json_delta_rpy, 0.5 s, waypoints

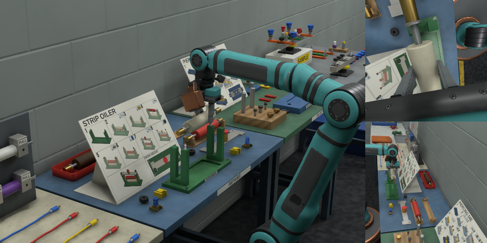R 357 -134 1021, 0 -1 -100, -97 26 0, 43. Base. Camera -169 1783 1724, 28 -90 -34, -95 -30 0

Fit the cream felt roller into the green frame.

{"arm": {"position": {"x": -3.9, "y": 24.1, "z": -6.9}, "rotation": {"roll": 0.8, "pitch": -0.2, "yaw": 0.1}, "grip": 0.30}}
